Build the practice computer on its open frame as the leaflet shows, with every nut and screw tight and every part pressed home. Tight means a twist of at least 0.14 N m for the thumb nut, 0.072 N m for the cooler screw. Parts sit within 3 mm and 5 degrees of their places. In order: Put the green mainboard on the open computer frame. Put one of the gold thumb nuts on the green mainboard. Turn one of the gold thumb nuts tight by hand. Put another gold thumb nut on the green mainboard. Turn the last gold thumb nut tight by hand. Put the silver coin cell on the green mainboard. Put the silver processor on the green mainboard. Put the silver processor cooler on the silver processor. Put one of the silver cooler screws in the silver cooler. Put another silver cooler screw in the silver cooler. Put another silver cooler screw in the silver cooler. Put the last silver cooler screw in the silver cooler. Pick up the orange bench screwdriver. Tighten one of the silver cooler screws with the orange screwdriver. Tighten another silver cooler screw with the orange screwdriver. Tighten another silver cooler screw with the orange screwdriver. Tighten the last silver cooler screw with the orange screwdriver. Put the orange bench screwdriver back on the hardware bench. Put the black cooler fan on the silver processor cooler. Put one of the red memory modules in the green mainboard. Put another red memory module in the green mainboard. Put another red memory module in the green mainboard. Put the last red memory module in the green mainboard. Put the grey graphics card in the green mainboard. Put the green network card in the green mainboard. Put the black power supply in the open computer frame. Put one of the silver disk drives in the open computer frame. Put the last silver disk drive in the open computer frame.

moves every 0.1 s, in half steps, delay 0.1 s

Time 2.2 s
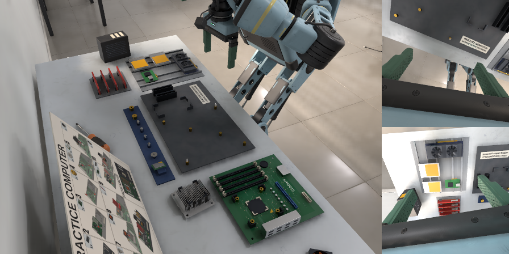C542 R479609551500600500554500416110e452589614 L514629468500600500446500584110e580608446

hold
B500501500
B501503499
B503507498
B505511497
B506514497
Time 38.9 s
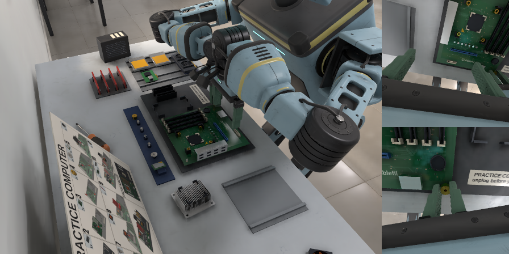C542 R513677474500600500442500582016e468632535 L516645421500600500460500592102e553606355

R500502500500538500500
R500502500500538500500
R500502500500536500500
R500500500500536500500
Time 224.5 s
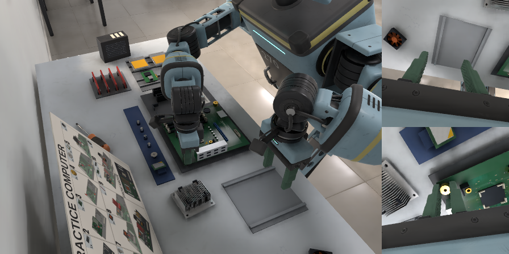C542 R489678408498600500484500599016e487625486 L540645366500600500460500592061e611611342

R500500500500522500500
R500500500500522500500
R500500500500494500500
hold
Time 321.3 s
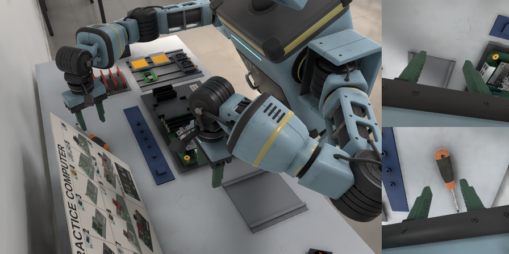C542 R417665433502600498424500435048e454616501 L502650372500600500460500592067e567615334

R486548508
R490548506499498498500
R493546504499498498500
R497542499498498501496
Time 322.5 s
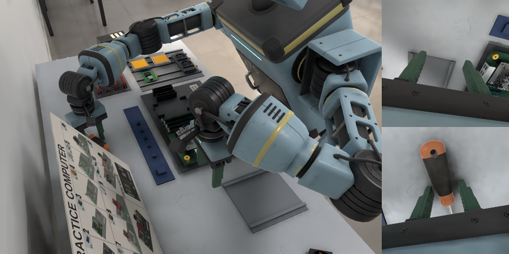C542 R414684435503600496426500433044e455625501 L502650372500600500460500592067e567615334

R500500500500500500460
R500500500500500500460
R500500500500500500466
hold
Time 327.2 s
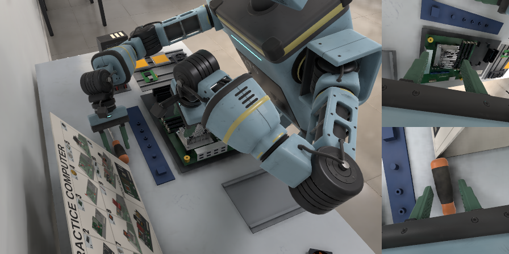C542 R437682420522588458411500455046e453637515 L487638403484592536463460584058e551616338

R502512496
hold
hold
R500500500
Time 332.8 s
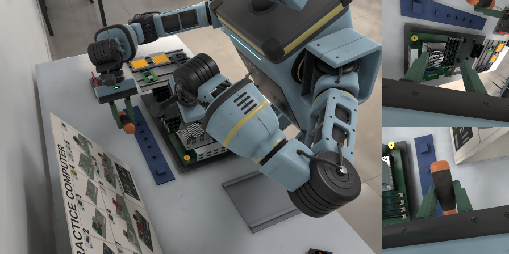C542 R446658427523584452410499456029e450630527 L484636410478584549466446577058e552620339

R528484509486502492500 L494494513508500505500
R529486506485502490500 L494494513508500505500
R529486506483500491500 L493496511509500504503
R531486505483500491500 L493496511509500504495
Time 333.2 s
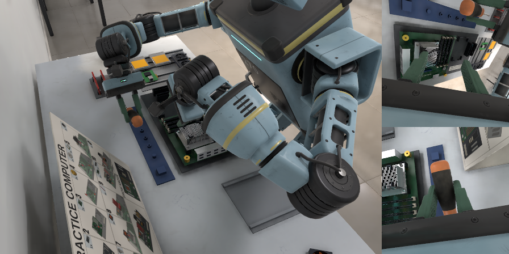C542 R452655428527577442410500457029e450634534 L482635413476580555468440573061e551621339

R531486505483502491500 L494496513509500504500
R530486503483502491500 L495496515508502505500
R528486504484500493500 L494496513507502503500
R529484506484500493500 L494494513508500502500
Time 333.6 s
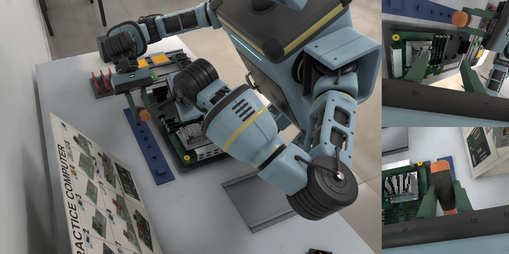C542 R459652429531567433409500458029e452639539 L481634416474576560470435570056e551623339

R528486509483502491500 L493494511509500504500
R528486509483502491500e509514530 L494494513509500504500e503502498
R527486507486500492500 L494496513509500504500
R526486505486500492500 L496496512508500505500
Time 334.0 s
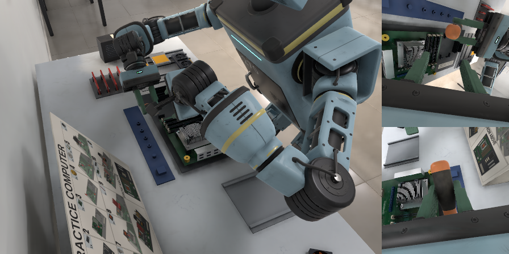C542 R465648431534557425409499459029e454642545 L479633418472571565472429565056e551624339

R524488504486502492500 L495496510507500503500
R522490505487502494500 L495496510507500503500
R518490503490500495500 L495496508507500503500
R515490502492500495500 L497498507
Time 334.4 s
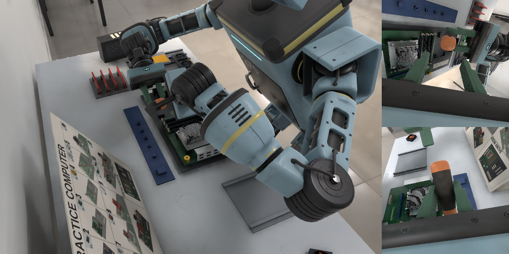C542 R470646432535547419408500460029e456646549 L478632421471567568474425561056e551625339

R513492502493500497500 L498498504503500501500
R508496502495500499500 L498498504503500501500
R505498501
R503498501497500499500
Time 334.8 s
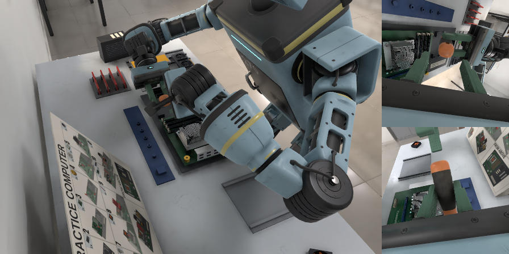C542 R473645432536542417408500460029e457647550 L478631422470565570474424560056e551626340

hold
hold
L499504503500500500503
L497506507500500500496
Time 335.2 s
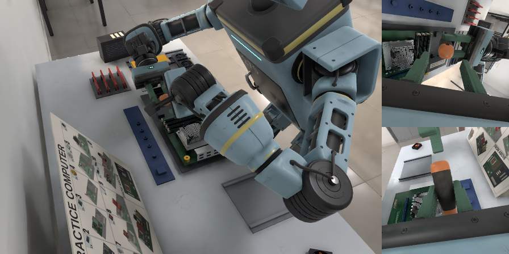C542 R473644432536542417408500460029e457647550 L478631422470565570474424560056e550626340

L495510510
L491514512497500499497
L490518518
L487520522497498499500
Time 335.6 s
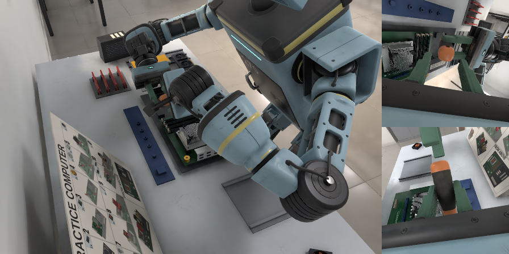C542 R473645432536542417408500460029e457647550 L476634424470566569474425560049e548627341

L488524526497498499500
L488526526497500499500
L489526525
L490524522500500500503
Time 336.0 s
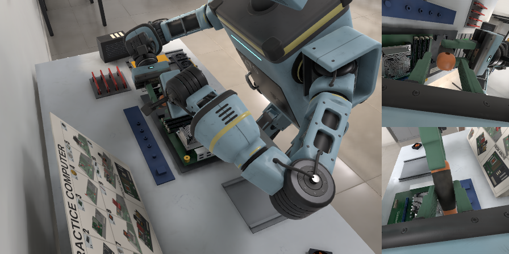C542 R473645432536542417408500460029e457647550 L474639430470567568473426562049e543629344

L492518521
L493516516500500500497
L496512512
L497506507
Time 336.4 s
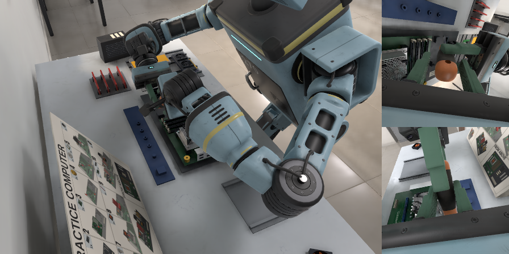C542 R473645432536542417408500460029e457647550 L472644434471567568473426562046e541631346

hold
hold
L500500500
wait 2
L500500500500500500460
L500500500500500500460
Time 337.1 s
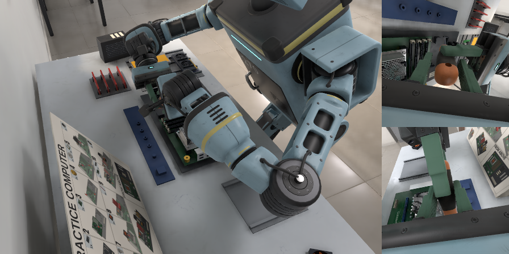C542 R473645432536542417408500460029e457647550 L472644435470567568473426562045e540631346

L500500500500500500460
L500500500500500500467
L500500500
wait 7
R500500500500500500519
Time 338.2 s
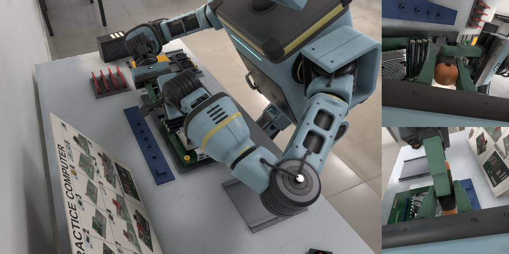C542 R473645432536542417408500460029e457647550 L472644435470567568473426562032e540631346

hold
hold
hold
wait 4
R499498505
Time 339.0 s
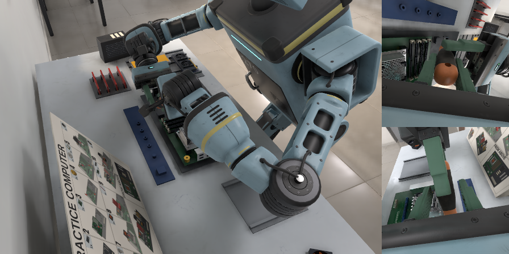C542 R473645432536542417408500460048e457647550 L472644435470567568473426562032e540631346

R496494512
R491490520
R486486527500500500504 L500500500
R482482536
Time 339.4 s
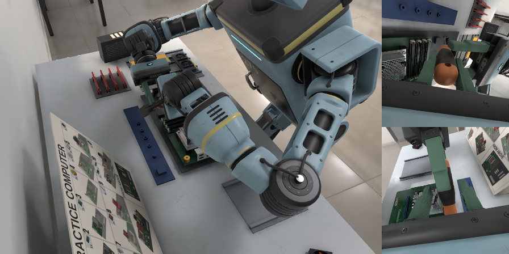C542 R471642436536542417408500460052e457646554 L472644435470567568473426562032e540631346

R482480544500500500497
R484482540
R486484532
R490488522
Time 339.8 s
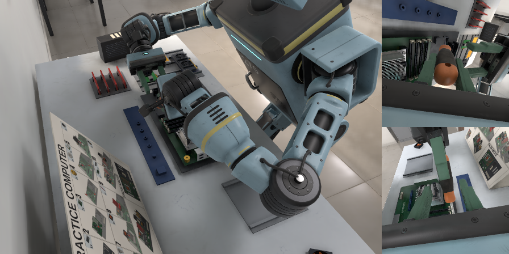C542 R468638445536542417408499460049e459644561 L472644435470567568473426562032e540631346

R495492515
R497496507
hold
R500500500500500500504
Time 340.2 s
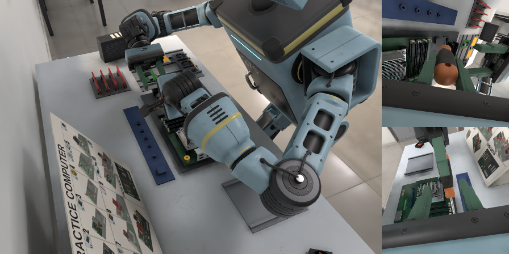C542 R467637447536542417408500460049e459643563 L472644435470567568473426562032e540631346

R500500500
hold
R500500500500500500497
hold
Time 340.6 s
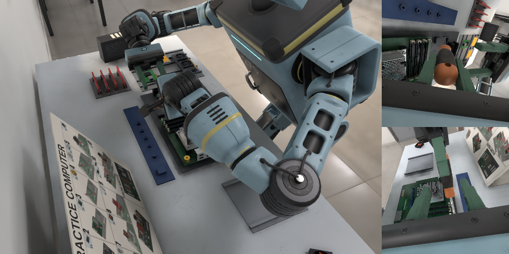C542 R467637447536542417408500460051e459643563 L472644435470567568473426562032e540631346

hold
R501500502 L500498500497500499500
R500502504500500500503 L502496499495500499500
R500504507503500501500 L503492501493500497500
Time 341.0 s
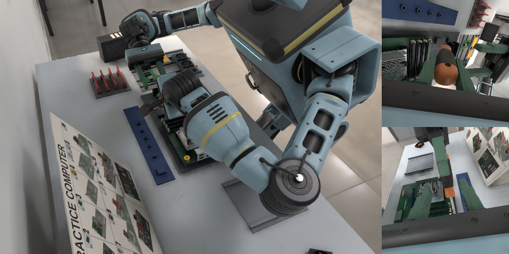C542 R467638447536542417408500460053e460643563 L472644434471569567473427563032e540630346

R502506511503500501503 L505490501491500496500
R501510513503500501500 L507488503487500494500
R501512518503500501504 L507488503484500493500
R502514520504500502500 L508484502480500491500
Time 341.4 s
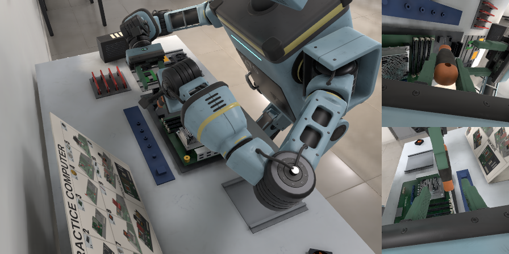C542 R467639450536544418408500460060e461643566 L473641435474576560470435570032e536625347

R503514521504500502504 L511480503479500489500e471452513
R505516523504500502500 L511478503478500490500
R505518523504500502504 L511478503478500490500
R503518524505500501500 L511478503478500490500
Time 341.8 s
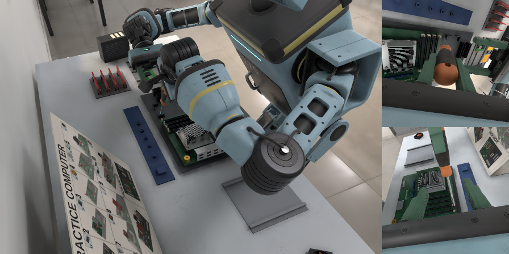C542 R468643455535547419408499460068e463642571 L475637435480586546466450579032e529615351

R501516525505500501504 L510480501478500490500
R500514523504500502500 L508478502478500490500
R502514522504500502504 L508478502477500488500
R502516522505500501500 L511478503477500488500
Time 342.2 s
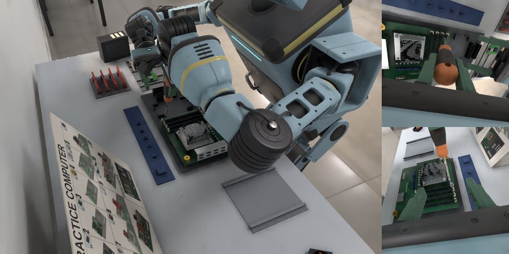C542 R469646460534550421408499460076e465641576 L477632436487595530462468587032e523606357

R502516522505500501504 L513478502478500490500
R503516524 L510476501478500490500
R503516524504498502504 L510476501478500490500
R500516523505500501500 L508478502478500490500
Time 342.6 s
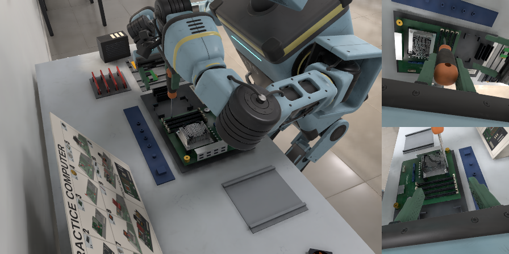C542 R469650465534553422408500460084e468640580 L480627436495599513461486591032e518597364

R499516522505500501503 L508482502478500490500e489450532
R501514521504500502500 L508498502484500493500e497456523
R501512518 L505512501491500496500
R501510513503500501500 L502522499e499500503
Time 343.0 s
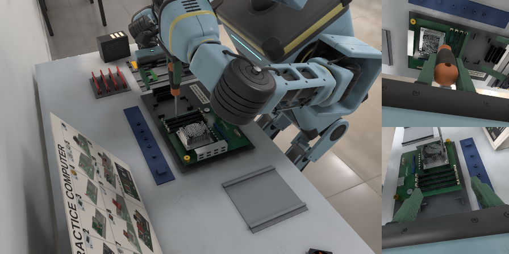C542 R469653470533556424408500460087e471639584 L482627436500600500460500592032e516590370

R500508512503500501503e504490511 L500526500
R501506509 L500522500500500500500
R500504504501500502500 L502512499
R501504502 L500506500
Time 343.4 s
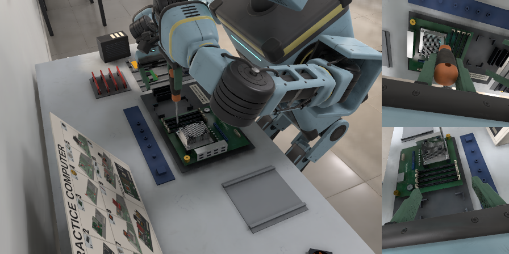C542 R469655472533557425408500460090e472638586 L482631436500600500460500592032e516591369

L500502500
hold
hold
L500502500
L500504500
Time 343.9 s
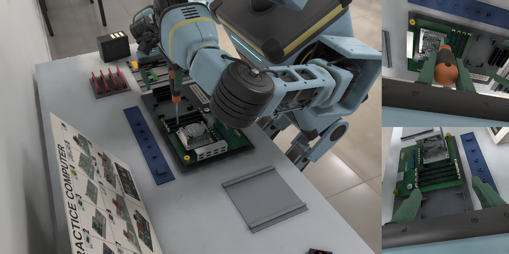C542 R469655472533557425408500460090e472638586 L482632436500600500460500592032e516591369

L503506501
L503508501
L501508502
L501506502
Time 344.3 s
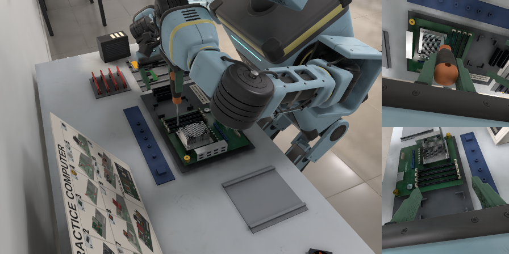C542 R469655472533557425408500460090e472638586 L482633437500600500460500592032e516592369

hold
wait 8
L499498498
hold
L500498500
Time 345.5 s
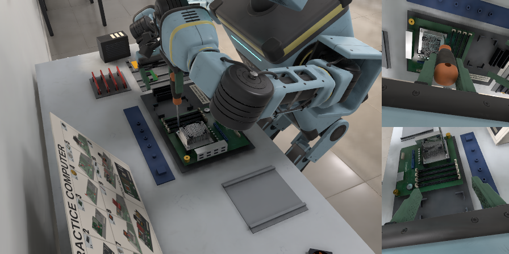C542 R469655472533557425408500460090e472638586 L482633436500600500460500592032e516592369

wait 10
L500502500
hold
L500504500
hold
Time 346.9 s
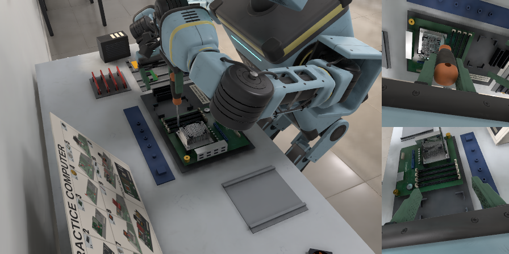C542 R469655472533557425408500460090e472638586 L482634437500600500460500592032e516592369

L500504500
hold
L500502500
L500502500
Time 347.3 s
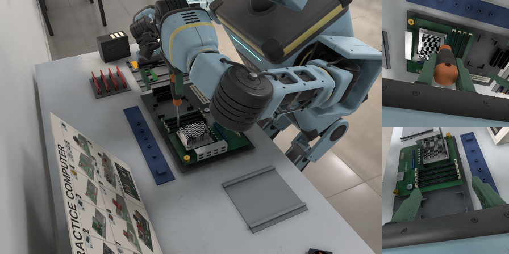C542 R469655472533557425408500460090e472638586 L482634437500600500460500592032e516593369

L500504500
L500504500
hold
L502502499
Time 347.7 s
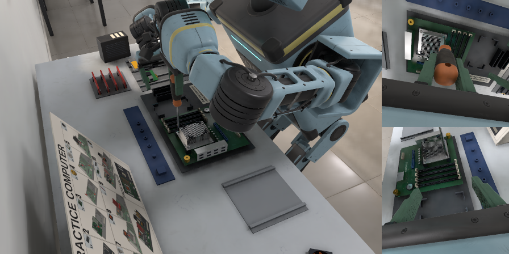C542 R469655472533557425408500460090e472638586 L482635437500600500460500592032e516593369

L500504500
L500504500
L500502500
L500504500
